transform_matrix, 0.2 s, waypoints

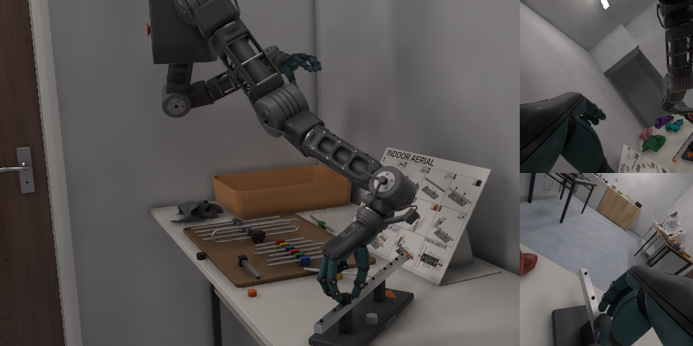R 254 -671 100, -2 -2 -100, -99 -13 2, 23, tips 15 27 124, 24 64 125, 6 65 125, -10 43 56. L 359 121 459, 25 -66 -71, -24 67 -70, 96, tips 15 12 123, 21 -106 124, 4 -106 125, -13 -107 122. Base. Camera -70 -1809 579, 14 97 -20, 99 -15 -4
right matrix: 0.126 -0.992 -0.022 0.254 -0.992 -0.125 -0.025 -0.671 0.022 0.025 -0.999 0.100; gripper: 0.023; thumb: 0.015 0.027 0.124; index: 0.024 0.064 0.125; middle: 0.006 0.065 0.125; ring: -0.010 0.043 0.056
left matrix: -0.939 -0.243 0.245 0.359 -0.345 0.667 -0.660 0.121 -0.003 -0.704 -0.710 0.459; gripper: 0.096; thumb: 0.015 0.012 0.123; index: 0.021 -0.106 0.124; middle: 0.004 -0.106 0.125; ring: -0.013 -0.107 0.122
base: 0.000 0.000 0.000

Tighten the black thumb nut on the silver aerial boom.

right matrix: 0.362 -0.932 -0.016 0.254 -0.932 -0.362 -0.020 -0.669 0.013 0.022 -1.000 0.097; gripper: 0.036; thumb: 0.015 0.021 0.124; index: 0.024 0.072 0.125; middle: 0.006 0.072 0.125; ring: -0.010 0.042 0.061
left matrix: -0.938 -0.243 0.245 0.359 -0.345 0.667 -0.660 0.121 -0.003 -0.704 -0.710 0.459
